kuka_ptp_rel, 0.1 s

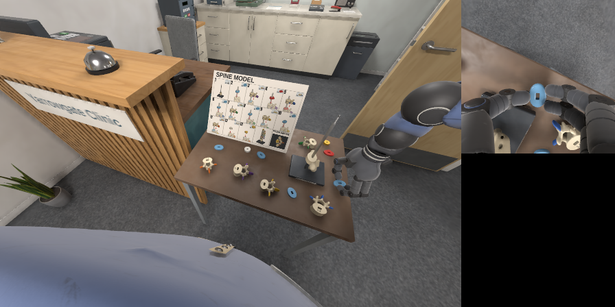R joints 117 46 -122 132 -69 6 -34, 567 -234 31, 0 0 -100, -89 -45 1, 23, tips 0 -25 159, 15 20 160, -15 21 160. Torso joints 525. Base. Camera 124 27 575, 57 27 -78, 43 -90 -1

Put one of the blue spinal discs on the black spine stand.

PTP_REL {A1 1.04, A2 0.03, A3 0.20, A4 0.15, A5 -0.24, A6 1.12, A7 -1.72}
GRIP(8.1)
